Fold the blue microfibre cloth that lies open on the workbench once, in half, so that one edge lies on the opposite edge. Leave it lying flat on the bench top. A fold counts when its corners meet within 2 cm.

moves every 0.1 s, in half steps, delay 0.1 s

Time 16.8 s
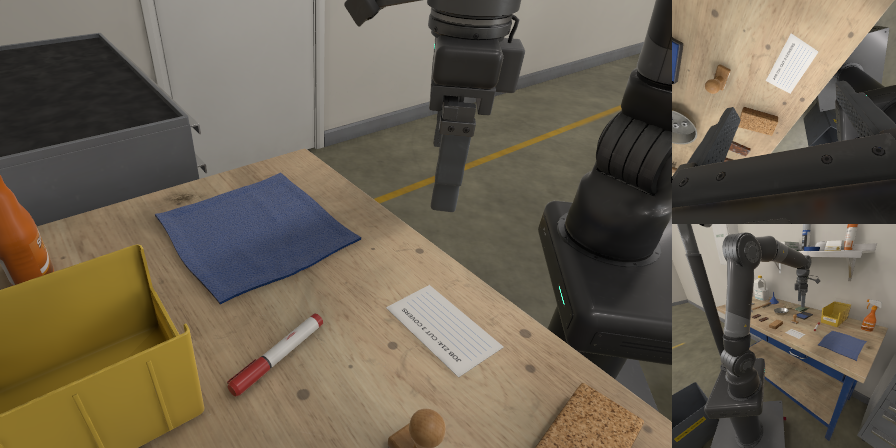C536 R529558351500600500518500598110e608487411

hold
R493500520500492500500
R480502551500480500500
R467502579500470500500
R459502597500462500500
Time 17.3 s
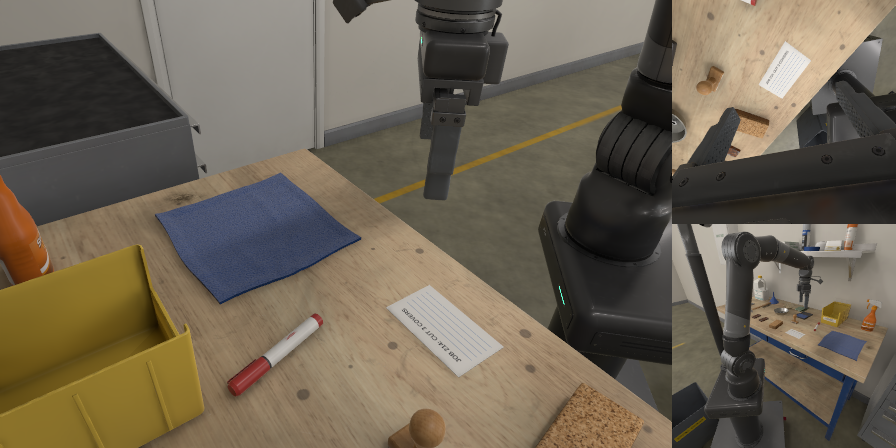C536 R525559361500600500505500600110e609486414

R455504607500458500500
R456504609500458500500
R456504609500458500500
R456504609502458499500
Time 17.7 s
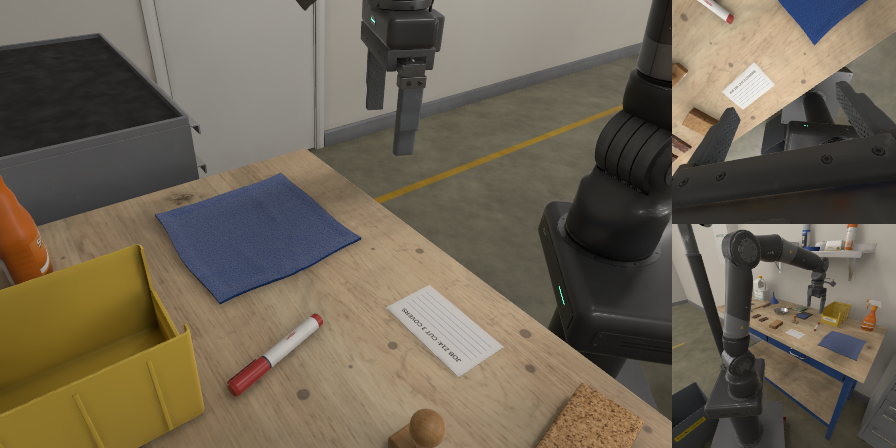C536 R515560384500600499474501597110e609486418

R456504609502458499500
R456504609500458500500
R460502599501462502500
R467502579501470502500
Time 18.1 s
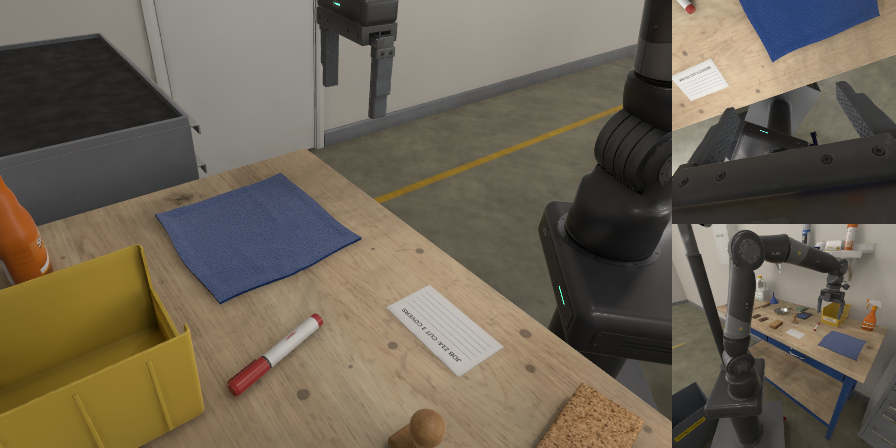C536 R506560406500600500447500585110e604486421

R480502551502480499500
hold
R499500502
hold
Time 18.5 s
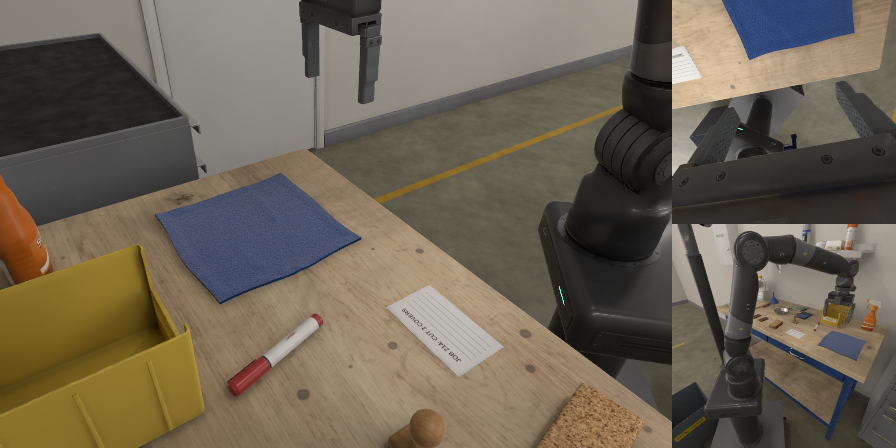C536 R504561413500600500439500580110e602487422

R500498500500500500460
R485510504500500500460
R463530508500500500460
R441550511
R427560515499502502460
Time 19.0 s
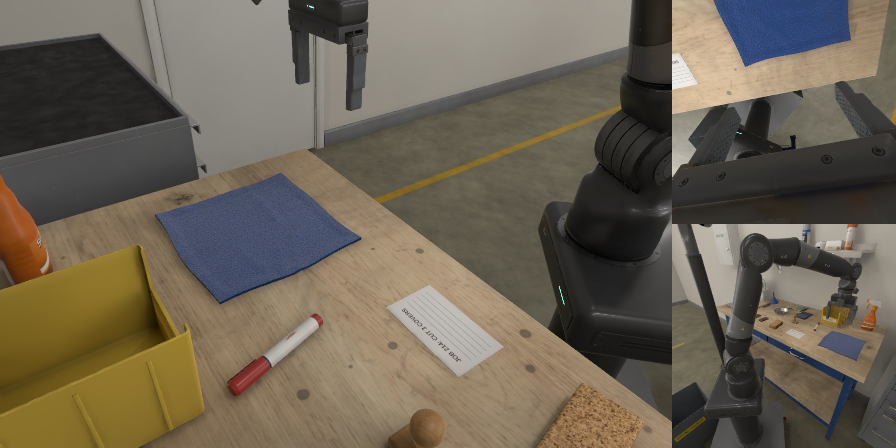C536 R496566414501600500439500579099e594489421

R420566517499502502460
R420568517501500502460
R419568515500500500460
R417566515501502502460
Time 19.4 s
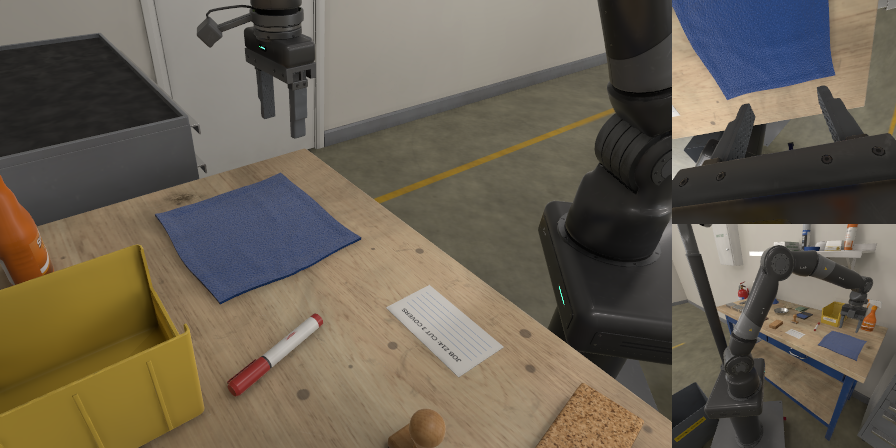C536 R479581418500600500440500580063e576498420

R418566517501502502468e417556492
R420566517
R427560515
R441550513
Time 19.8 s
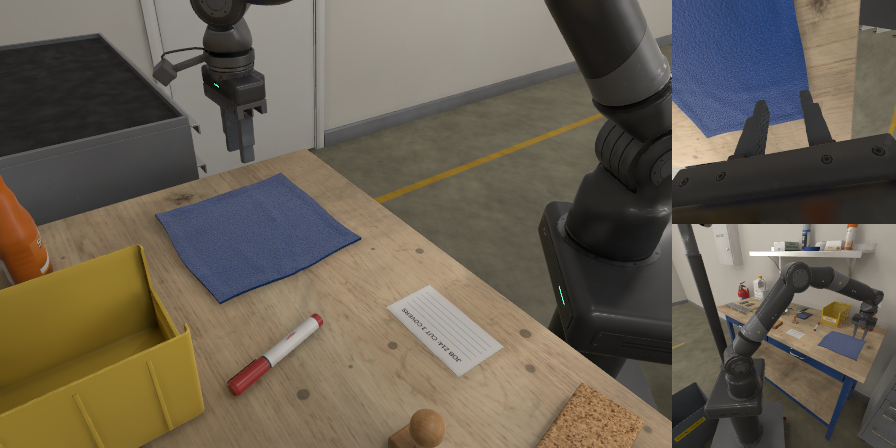C536 R462595421500600500440500580031e559510420

R463530508
R485512504
hold
hold
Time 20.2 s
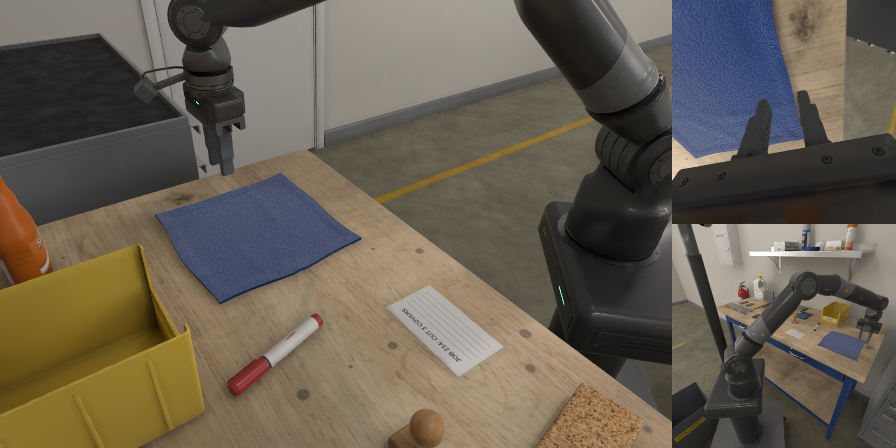C536 R457599422500600500440500580031e555515420

R499520498
R499542498
R499554498500502500500
R501550498
R501540498
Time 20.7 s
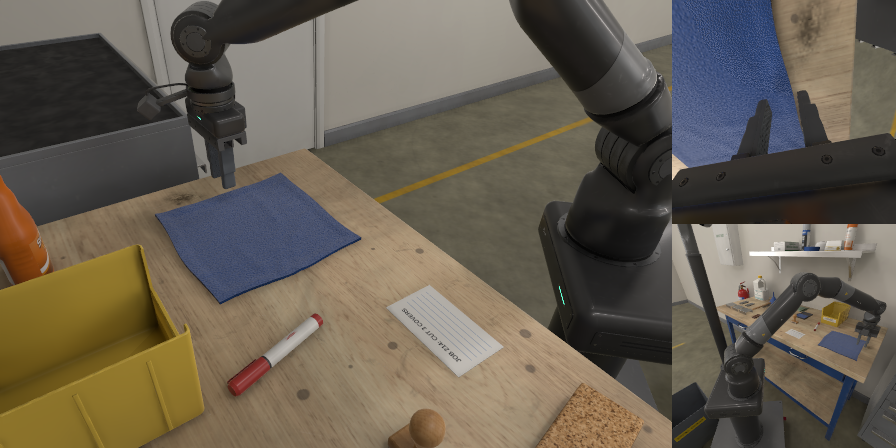C536 R457607422500600500441500581031e552517420

R499526498
R500518500
R500514500
R500510500
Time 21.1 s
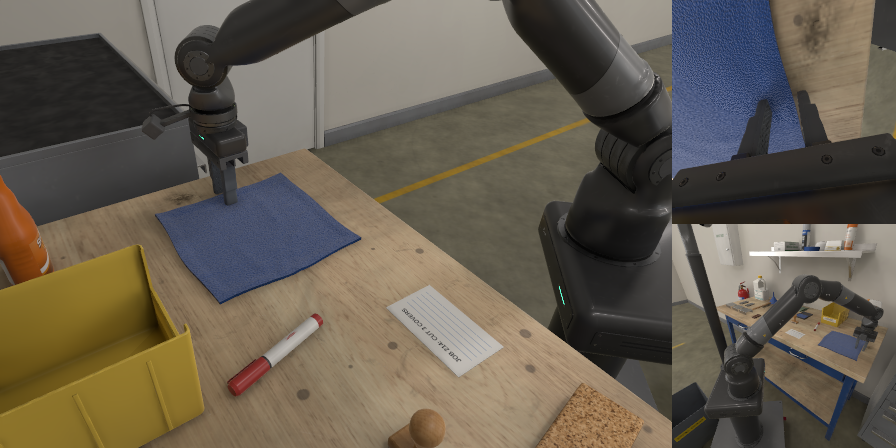C536 R457612422500600500441500581031e551518420

hold
R500510500500500500500
hold
R500510500500500500492
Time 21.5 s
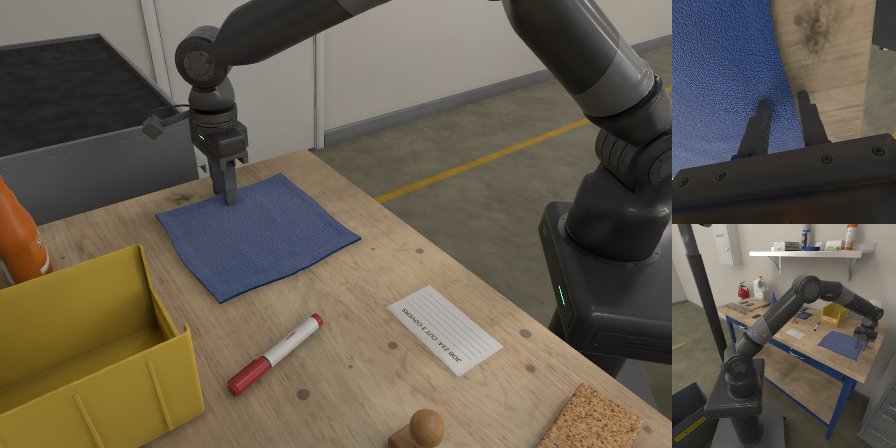C536 R457613422500600499441500581032e551518420

R503508497
R505506495500500500484
R506506492
R506506490502500501478
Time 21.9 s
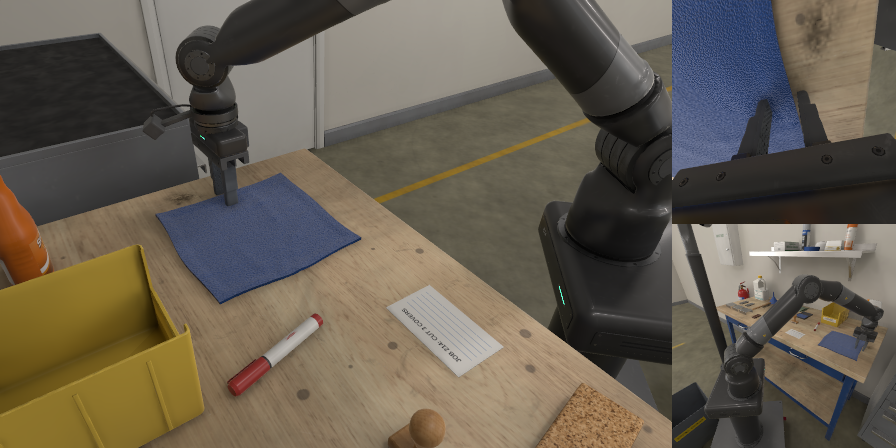C536 R458613421500600499441501581026e552518420

R506506492502500501500
R507506494502500499491
R505506495500500500495
R507506494
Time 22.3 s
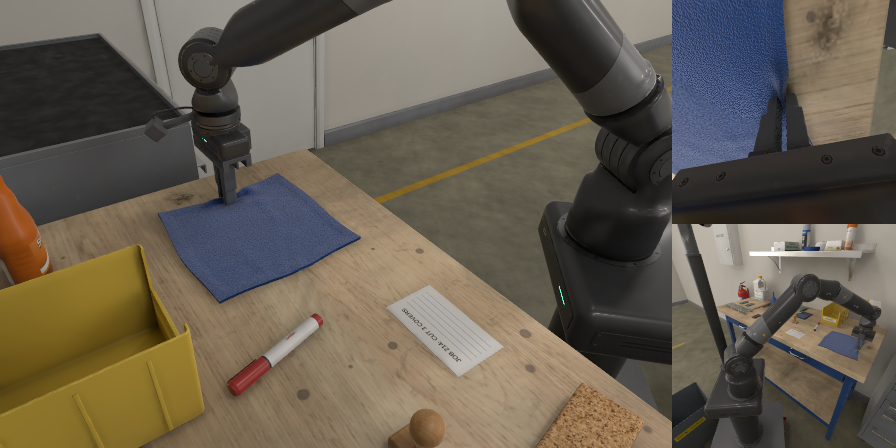C536 R459612419499600499441500581005e553517419

R505506495
hold
hold
R502486499513500509500
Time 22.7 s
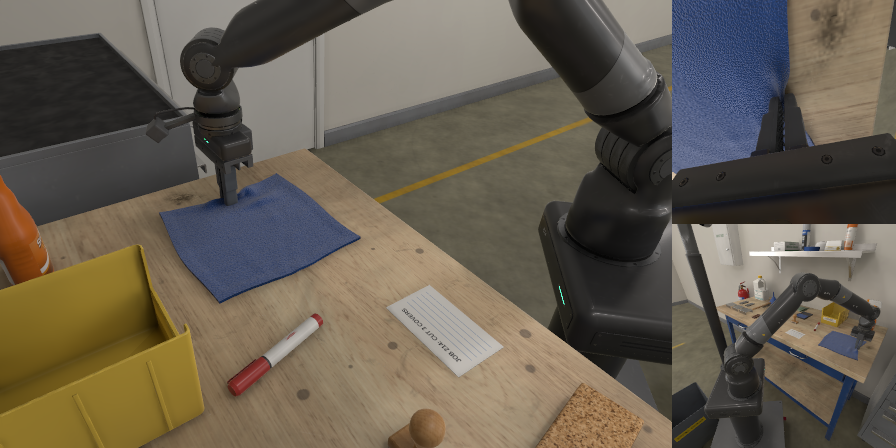C536 R459612419499600499441500581005e553517419

R501466498527500518500
R508452490540500527500
R515454479546500534500
R524462467551500536500
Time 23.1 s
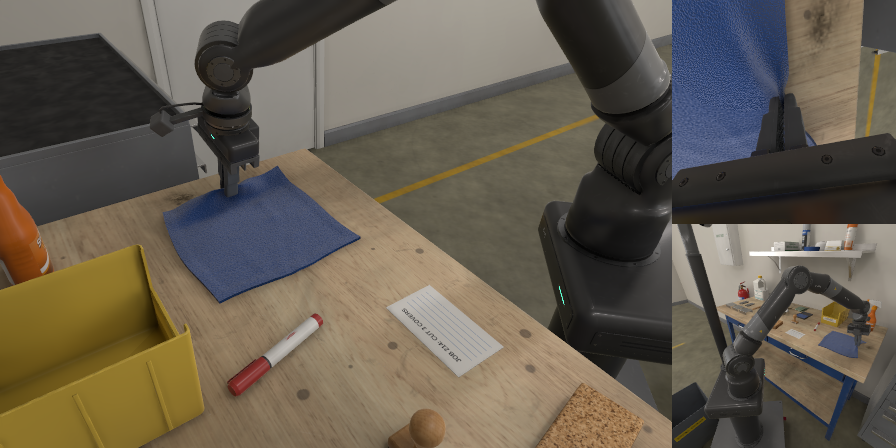C536 R461605417482595524444470577004e564509406

R531472459553500536500
R539484444546500535490e572496380
R547494434539500529500e570508387
R552504429e554506422
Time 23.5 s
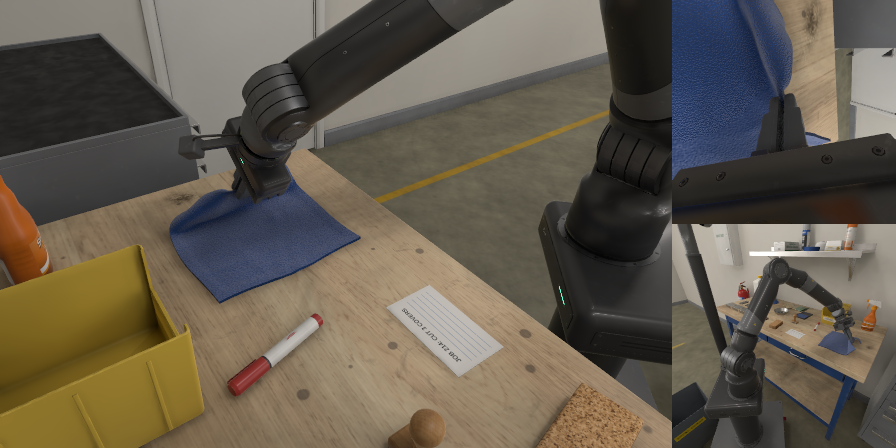C536 R469602405461576552456435561004e579507383

R554512428505500503500
R554518428492500494500
R553522426487500489500
R546520438484500488500
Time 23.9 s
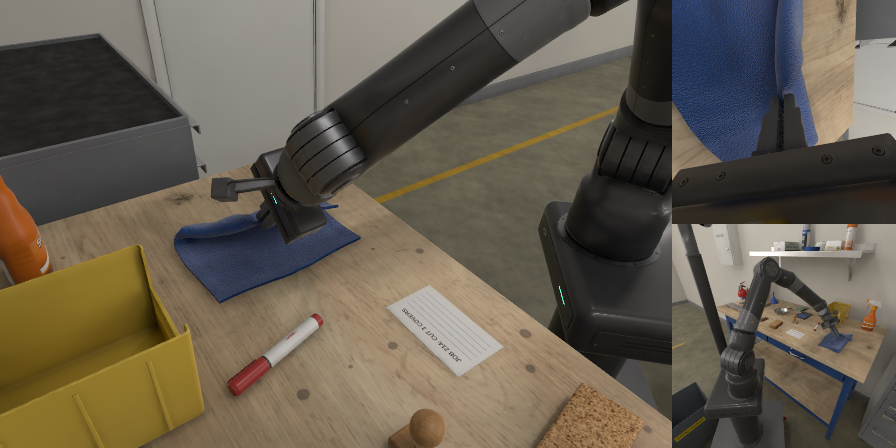C536 R480605390462578550454437563004e585506379

R540520446482500488500
R525514469487500491500
R510506489
hold
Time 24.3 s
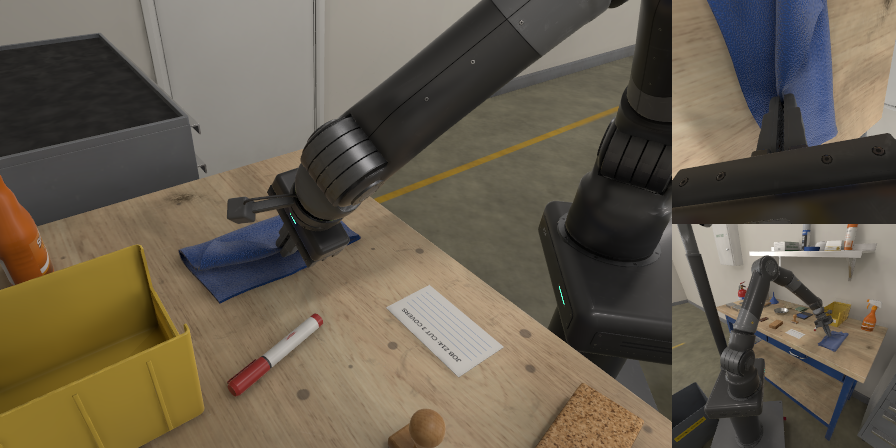C536 R486608383467584544451445568004e586504381

hold
hold
R500500500500500500516
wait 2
R500498500
hold
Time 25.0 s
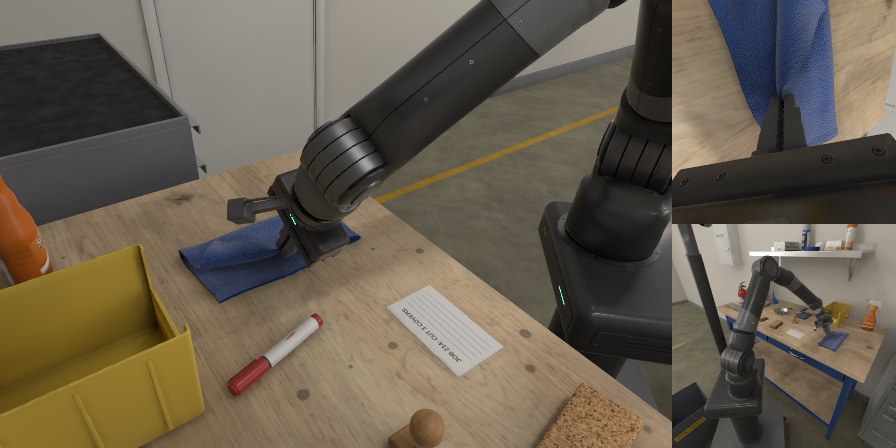C536 R486608383467584544451445567011e586504380

hold
hold
hold
R499496498498500499500
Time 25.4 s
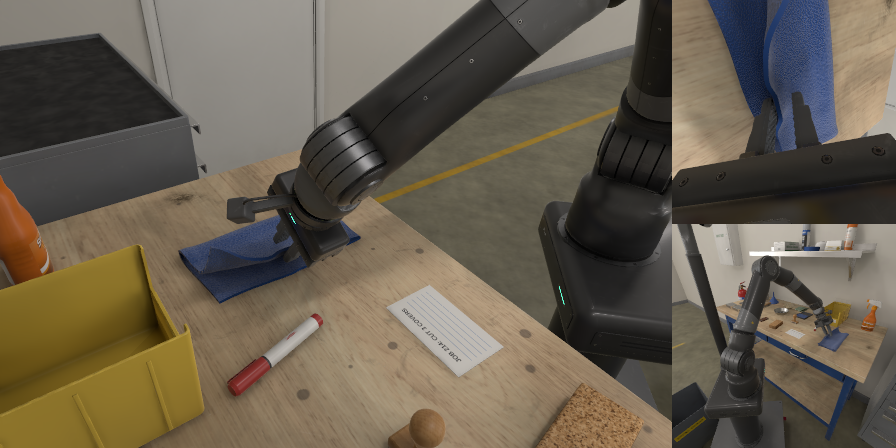C536 R486608383467584544451445568020e586504381

R504478493492500494500
R510456491484500488540
R514432498474500480540
R517418510467500476540
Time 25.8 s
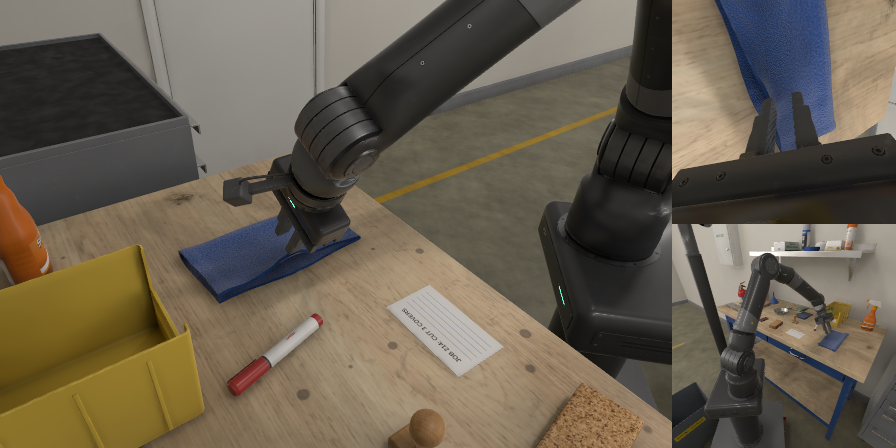C536 R488599382475591534446458573020e587500389

R523428523470500479540
R529444532479500485540
R533446541482500486540
R537440548479500485540
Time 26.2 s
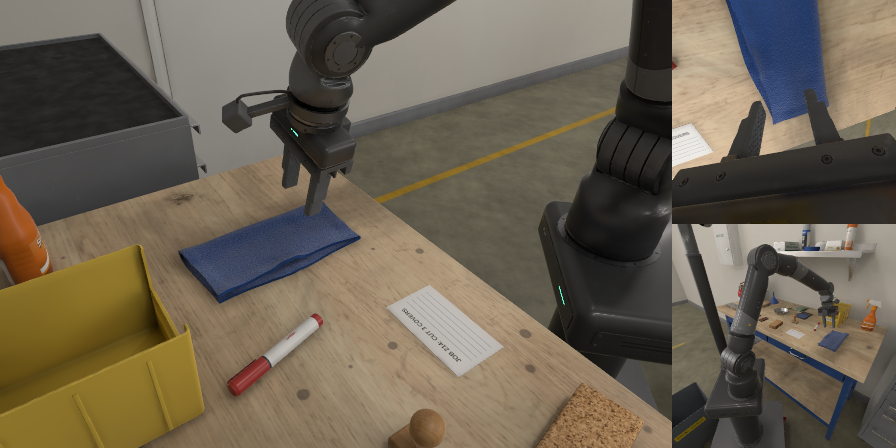C536 R494586388487598517442478579055e592493403

R540436552479502485540
R542438549481500484540
R536446542484500486537
R527458532487500489500
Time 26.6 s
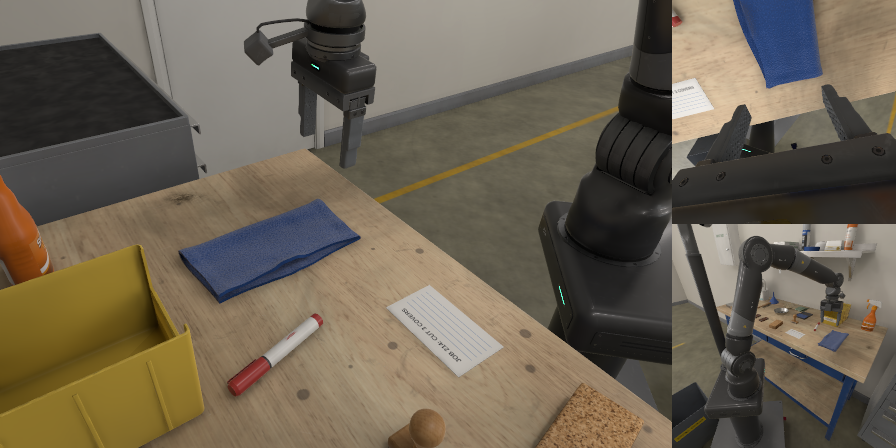C536 R502573398497600503441496580091e599489413

R515476519492500494500
hold
hold
hold
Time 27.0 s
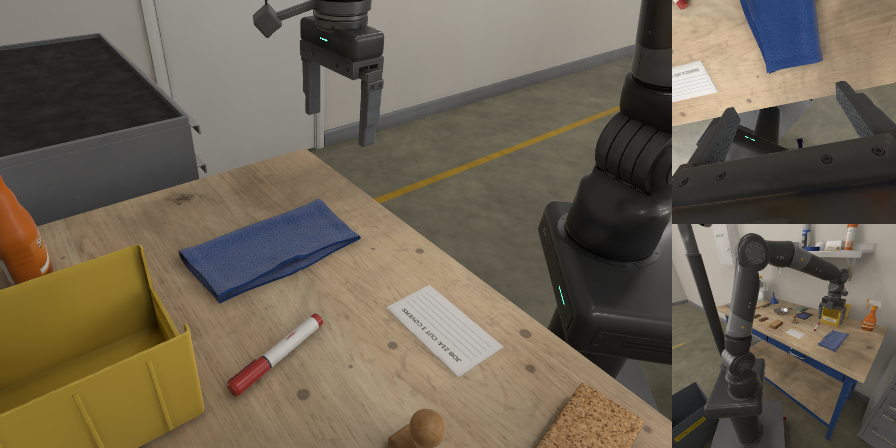C536 R504570401500600499441500581110e601488415

hold
hold
hold
hold
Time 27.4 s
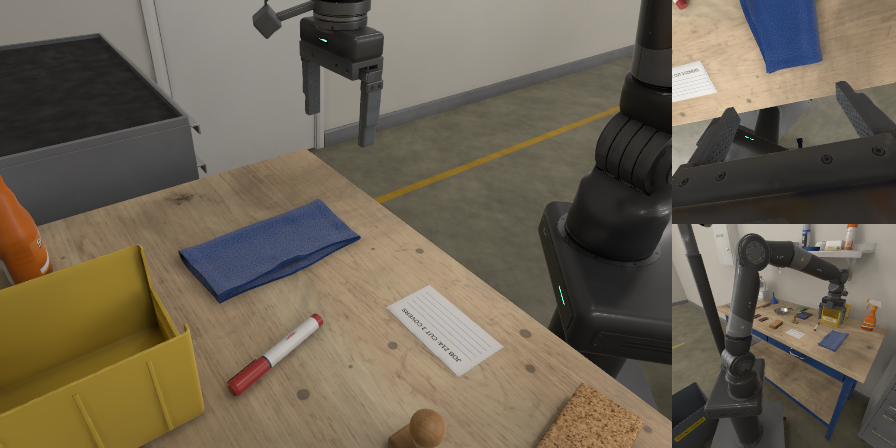C536 R504570400500600500441500581110e600488415

hold
hold
hold
hold
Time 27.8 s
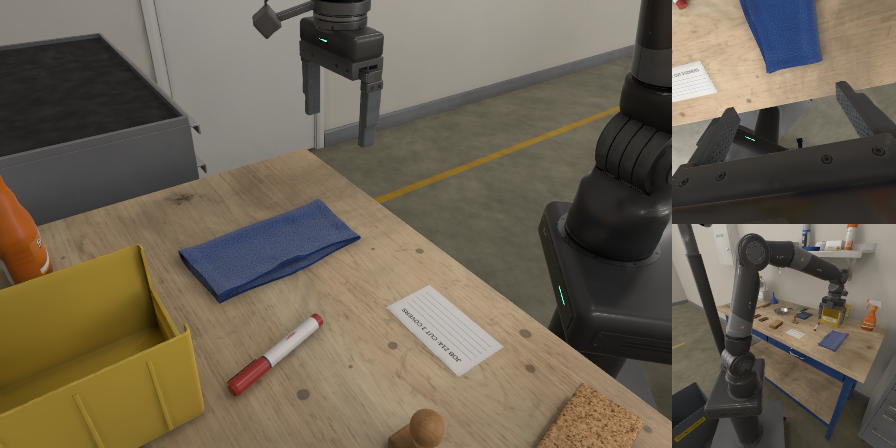C536 R504570400500600500441500581110e600488415

done
